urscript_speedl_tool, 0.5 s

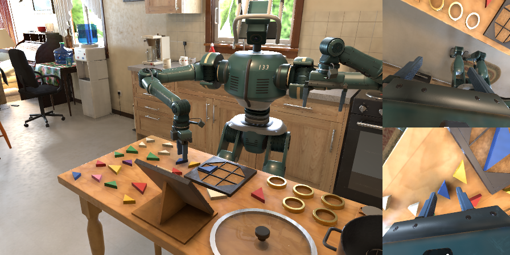R -42 549 1099, 0 100 -1, 40 -1 -92, 48. L 477 308 1008, 0 100 0, -89 0 46, 110. Base. Camera 590, 0 36 93, 100 1 0

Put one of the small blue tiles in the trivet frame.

speedl(in_tool([-0.005, -0.020, 0.039, 0.00, 0.00, -0.05]), a=5) # right
rq_move(144) # right
speedl(in_tool([0.000, 0.000, 0.000, 0.00, 0.00, 0.00]), a=5) # left
rq_move(0) # left
set_base([0.000, 0.000, 0.000])
